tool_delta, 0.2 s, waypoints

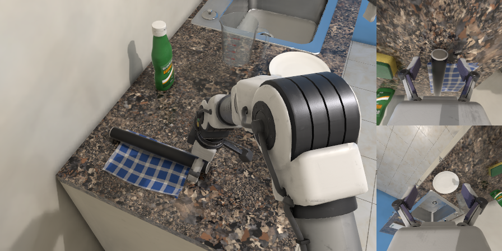R 447 424 673, 0 100 0, -94 0 -33, 96. L 12 715 463, -17 98 8, -42 0 -91, 82. Camera 738, -2 77 64, 100 3 0

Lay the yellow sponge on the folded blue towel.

R500500500500500500500 L496500479
